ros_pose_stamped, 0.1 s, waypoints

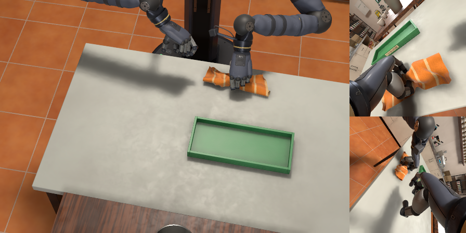R 466 -46 100, 35 -1 -94, 12 99 3, 29, tips 16 16 107, 16 77 108, 6 43 74, -10 40 66, -21 39 59. L 500 152 0, 8 0 -100, -100 0 -8, 5, tips 17 -28 107, 19 -51 109, 6 -44 64, -9 -41 58, -21 -40 52. Base. Camera 1687 90 1616, -54 -7 -84, -11 99 -1
right_pose: {position: {x: 0.4655, y: -0.0457, z: 0.0998}, orientation: {x: 0.061, y: 0.982, z: 0.005, w: 0.176}}
right_gripper: {position: 0.0288}
right_thumb: {thumb_x: 0.0160, thumb_y: 0.0165, thumb_z: 0.1070}
right_index: {index_x: 0.0164, index_y: 0.0774, index_z: 0.1080}
right_middle: {middle_x: 0.0061, middle_y: 0.0432, middle_z: 0.0744}
right_ring: {ring_x: -0.0098, ring_y: 0.0400, ring_z: 0.0662}
right_little: {little_x: -0.0214, little_y: 0.0395, little_z: 0.0591}
left_pose: {position: {x: 0.5003, y: 0.1520, z: -0.0001}, orientation: {x: -0.706, y: 0.707, z: -0.029, w: 0.029}}
left_gripper: {position: 0.0050}
left_thumb: {thumb_x: 0.0167, thumb_y: -0.0276, thumb_z: 0.1073}
left_index: {index_x: 0.0191, index_y: -0.0510, index_z: 0.1086}
left_middle: {middle_x: 0.0064, middle_y: -0.0440, middle_z: 0.0642}
left_ring: {ring_x: -0.0095, ring_y: -0.0406, ring_z: 0.0578}
left_little: {little_x: -0.0212, little_y: -0.0403, little_z: 0.0520}
base: {forward: 0.0000, left: 0.0000, turn_left: 0.000}

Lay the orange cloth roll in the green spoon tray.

right_pose: {position: {x: 0.4663, y: -0.0446, z: 0.0992}, orientation: {x: 0.060, y: 0.982, z: 0.003, w: 0.181}}
right_gripper: {position: 0.0290}
right_thumb: {thumb_x: 0.0152, thumb_y: 0.0161, thumb_z: 0.1076}
right_index: {index_x: 0.0164, index_y: 0.0774, index_z: 0.1079}
right_middle: {middle_x: 0.0059, middle_y: 0.0440, middle_z: 0.0741}
right_ring: {ring_x: -0.0099, ring_y: 0.0400, ring_z: 0.0657}
right_little: {little_x: -0.0208, little_y: 0.0395, little_z: 0.0583}
left_pose: {position: {x: 0.5008, y: 0.1521, z: 0.0043}, orientation: {x: -0.706, y: 0.707, z: -0.034, w: 0.033}}
left_gripper: {position: 0.0000}
left_thumb: {thumb_x: 0.0170, thumb_y: -0.0314, thumb_z: 0.1048}
left_index: {index_x: 0.0205, index_y: -0.0434, index_z: 0.1038}
left_middle: {middle_x: 0.0063, middle_y: -0.0450, middle_z: 0.0632}
left_ring: {ring_x: -0.0095, ring_y: -0.0411, ring_z: 0.0562}
left_little: {little_x: -0.0209, little_y: -0.0404, little_z: 0.0517}
base: {forward: 0.0002, left: 0.0000, turn_left: 0.000}
